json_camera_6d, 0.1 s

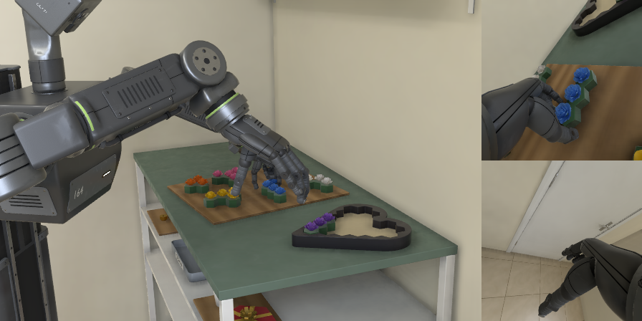R 41 45 888, 4 96 28, 97 3 -24, 81, tips 13 -10 103, 18 89 104, 3 89 105, -11 90 102, -24 88 86. L 76 72 1764, 3 96 28, -100 2 6, 33, tips 13 -8 105, 12 -70 105, 5 -37 62, -8 -34 55, -18 -33 50. Base. Camera 603, -4 -96 -28
{"right": {"position": [0.041, 0.045, 0.888], "rotation": [0.242, -0.281, 0.929, 0.970, 0.035, -0.242], "gripper": 0.081, "thumb": [0.013, -0.010, 0.103], "index": [0.018, 0.089, 0.104], "middle": [0.003, 0.089, 0.105], "ring": [-0.011, 0.090, 0.102], "little": [-0.024, 0.088, 0.086]}, "left": {"position": [0.076, 0.072, 1.764], "rotation": [-0.050, 0.284, -0.957, -0.998, 0.016, 0.056], "gripper": 0.033, "thumb": [0.013, -0.008, 0.105], "index": [0.012, -0.070, 0.105], "middle": [0.005, -0.037, 0.062], "ring": [-0.008, -0.034, 0.055], "little": [-0.018, -0.033, 0.050]}, "base": [0.000, 0.000, 0.000]}

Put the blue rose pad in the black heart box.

{"right": {"position": [0.041, 0.045, 0.887], "rotation": [0.242, -0.282, 0.928, 0.970, 0.034, -0.243], "gripper": 0.081, "thumb": [0.013, -0.010, 0.103], "index": [0.018, 0.089, 0.104], "middle": [0.003, 0.089, 0.105], "ring": [-0.011, 0.090, 0.102], "little": [-0.024, 0.088, 0.086]}, "left": {"position": [0.077, 0.075, 1.765], "rotation": [-0.049, 0.285, -0.957, -0.998, 0.017, 0.056], "gripper": 0.033, "thumb": [0.013, -0.008, 0.105], "index": [0.012, -0.070, 0.105], "middle": [0.005, -0.037, 0.062], "ring": [-0.009, -0.034, 0.055], "little": [-0.018, -0.033, 0.050]}, "base": [0.000, 0.000, 0.000]}
